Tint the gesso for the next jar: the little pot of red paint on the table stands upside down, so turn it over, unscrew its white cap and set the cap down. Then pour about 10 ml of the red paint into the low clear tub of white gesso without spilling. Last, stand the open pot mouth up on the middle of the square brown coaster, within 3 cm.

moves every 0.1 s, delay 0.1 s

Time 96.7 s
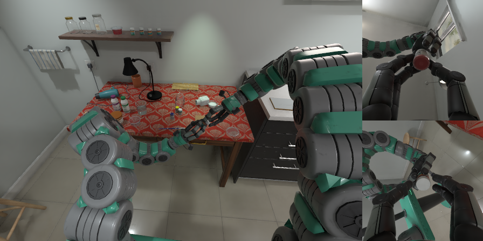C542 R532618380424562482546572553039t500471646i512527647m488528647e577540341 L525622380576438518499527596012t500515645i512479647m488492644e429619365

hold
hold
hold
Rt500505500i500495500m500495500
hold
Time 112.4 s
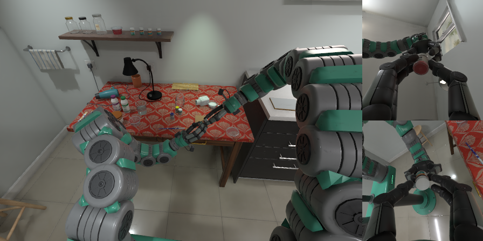C542 R533619380423562482516546587037t500472646i512526646m488526646e579540341 L526624379576438518499527596017t500517645i512485646m488481647e431621365

hold
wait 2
R500500500497502499500
R499500501484513496500
R499500502470525493500
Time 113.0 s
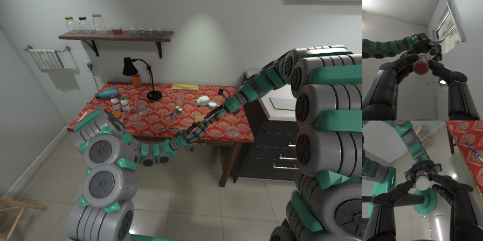C542 R533619380424562482524553581038t500472646i512527646m488527647e579540341 L526624379576438518499527596017t500517645i512485646m488481647e431621365

R499500502462531491500
R499500501460532490500
R500500500460532490500
R500499500460533491500
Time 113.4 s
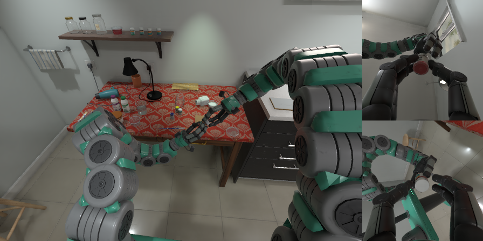C542 R532619381424562482555577532038t500472646i512527646m488527647e578540342 L526624379576438518499527596017t500517645i512485646m488481647e431621365

R500500500460533491500
R500500500463530491500e493502500
R500500500477519494500
R500500500491507498500
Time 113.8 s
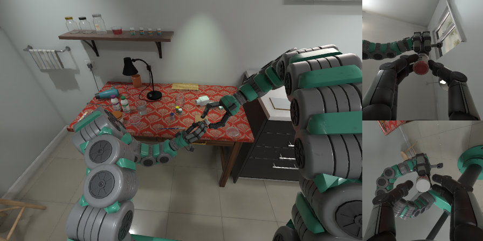C542 R532619381424562483564568463038t500472646i512527646m488527647e576541342 L526624379576438518499527596017t500517645i512485646m488481647e431621365

hold
hold
R500499500
hold
Rt500503500i500498500m500497500
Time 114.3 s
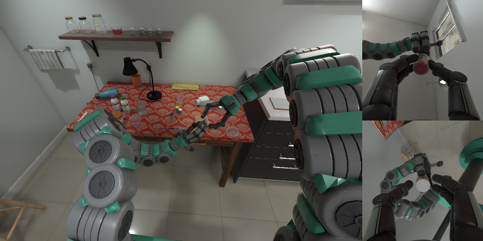C542 R532619381423562482563566460038t500472646i512527646m488527647e576541342 L526624379576438518499527596017t500517645i512485646m488481647e431621365

R500499500t500505500i500495500m500495500
Rt500505500
R500499500t500505500i500495500m500495500
Rt500505500i500495500m500495500
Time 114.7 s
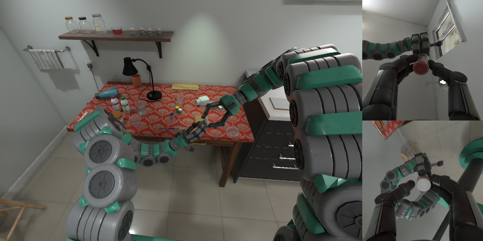C542 R532619381423562482563566460030t500476646i512523646m488523646e576541342 L526624379576438518499527596017t500517645i512485646m488481647e431621365

Rt500505500i500495500m500495500
Rt500505500i500495500m500495500 Lt500481492m500520492
Rt500501500i500499500m500499500
Rt500512495i500492497m500491497
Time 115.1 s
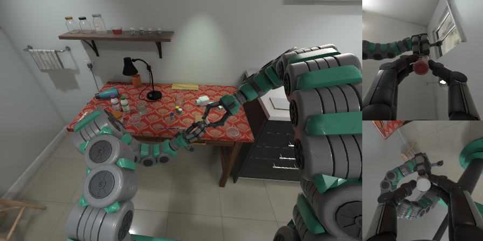C542 R532618381423562482563566460023t500480646i512519647m488520647e576541342 L526624379576438518499527596017t500517645i512485646m488482647e431621365

Rt500522489i500484493m500483493
Rt500529485i500478491m500477490
Ri500479491m500477490
Ri500479491
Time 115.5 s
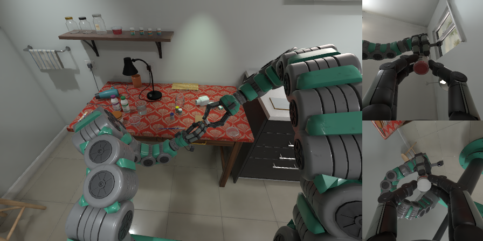C542 R532618381423562482563566460019t500483645i512517646m488519646e576541342 L526624379576438518499527596017t500518645i512485646m488482647e431621365

Rm500477490
hold
Lt500485494i500508497m500515494
Lt500495498i500503499m500505498
Lt500501500i500499500m500499500
Lt500501500i500499500m500499500
R500500500 Lt500501500i500498500m500498500
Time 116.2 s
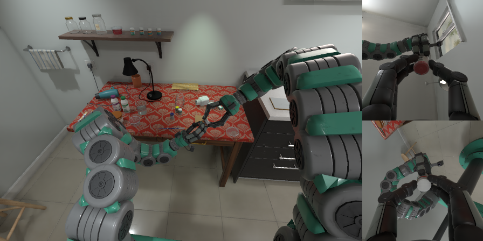C542 R532618381423562482563566460018t500483645i512517646m488519646e576541342 L526624379576438518499527596019t500519645i512484646m488481647e431621365

Lt500502500i500497500m500498500
Lt500505500i500493500m500495500
Lt500509500i500488500m500492500
Lt500507500i500491501m500494500
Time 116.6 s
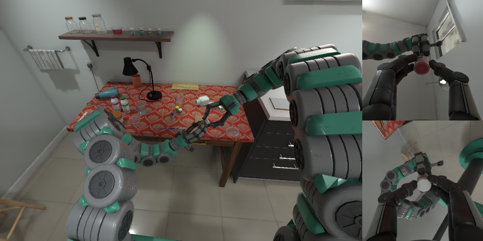C542 R532618381423562482563566460018t500483645i512517646m488519646e576541342 L526624379576438518499527596025t500522645i512481646m488478647e431621365

hold
hold
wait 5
R500500500501500500500
R500500500505496501500 L497498500
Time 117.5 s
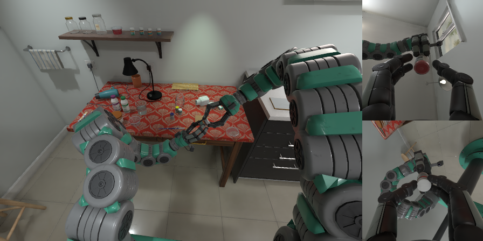C542 R532618381423562482563566460018t500483645i512517646m488519646e576541342 L526624379576438518499527596040t500529645i512472647m488472647e431621365

R500499500508493502500 L495496500
R500500500506495502500 L496496501
R499500500503498501500
hold
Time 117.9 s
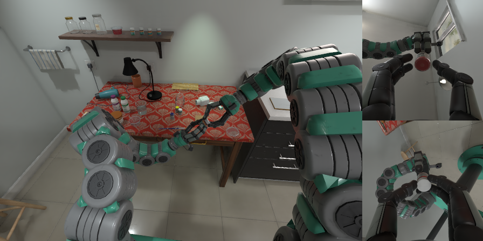C542 R532618381423562482564571469018t500483645i512517646m488519646e576541341 L525623379576438518499527596040t500529645i512472647m488472647e429620365

hold
hold
Lt500485501i500511501
Lt500479496i500520494
